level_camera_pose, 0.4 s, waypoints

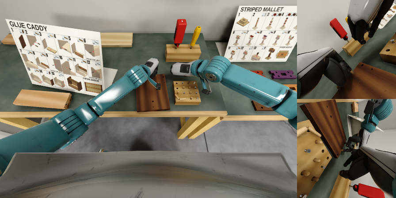R 146 499 425, 11 77 63, -99 0 17, 7, tips 15 31 125, 15 62 125, 7 44 74. L 37 539 447, 20 94 29, -30 34 -89, 0, tips 21 -44 80, 17 -46 124, 6 -43 75. Base. Head 0 62. Camera 1384, 0 88 47, 100 0 0
R537625356511577563401500517007t500500500i500500500m500500500 L509635362520594529470534411000t500500500i500500500m500500500 B500500500 E500500

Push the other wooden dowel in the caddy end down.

Rt499500500i500500501 L509632362519594528470533411000i499499500m500501500
